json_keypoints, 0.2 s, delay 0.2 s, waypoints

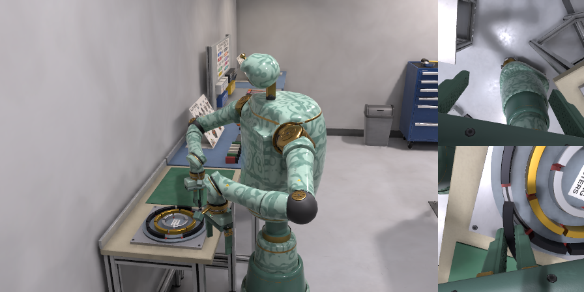R 305 -173 927, 0 0 -100, 99 12 0, 12. L 337 297 1024, 0 0 -100, 27 -96 0, 110. Base. Camera 623 1433 1804, -24 -91 -35, -96 26 -3
{"right": {"points": [304.8, -172.7, 1047.4, 289.1, -174.6, 927.4, 321.0, -170.8, 927.4]}, "left": {"points": [337.0, 296.8, 1143.8, 354.7, 234.5, 1023.7, 319.5, 359.6, 1023.9]}, "base": [0.0, 0.0, 0.000]}

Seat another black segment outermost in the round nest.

{"right": {"points": [309.5, -159.1, 1040.3, 300.7, -162.4, 920.2, 319.8, -156.4, 920.3]}, "left": {"points": [337.0, 297.2, 1143.5, 354.1, 234.1, 1023.7, 319.2, 359.3, 1023.4]}, "base": [0.2, 0.1, 0.000]}
